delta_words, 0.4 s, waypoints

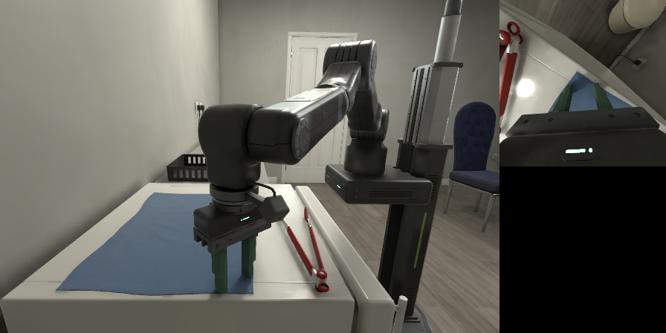R -20 260 331, 0 100 0, -75 0 -66, 41. Camera 1124, 0 24 97, 100 -1 0

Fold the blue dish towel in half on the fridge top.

R down 4 close 3
